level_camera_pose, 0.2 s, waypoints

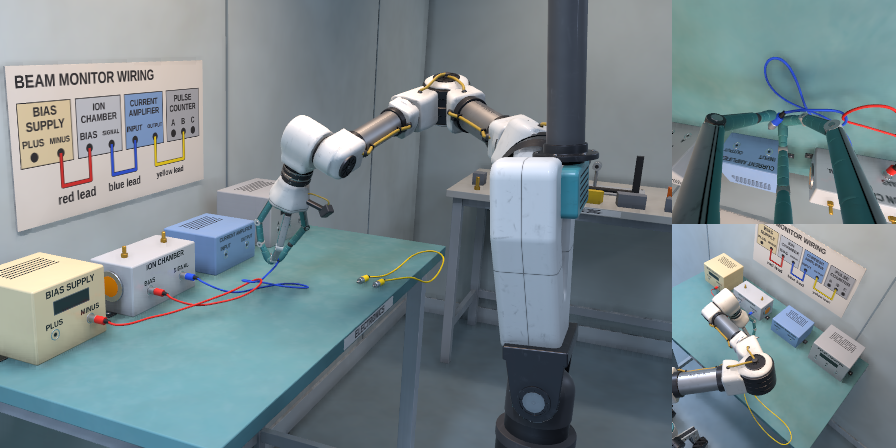R -118 460 1437, -24 91 33, -79 1 -61, 5, tips 0 -19 198, 1 2 198, -6 1 200. Base. Camera 525, 1 26 97, 100 -4 0
R470615609476591533421501439005t500500500i500500500m500500500 B500500500

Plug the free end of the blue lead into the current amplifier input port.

R466617618465591522447501415023t500519494i477485487m529485485
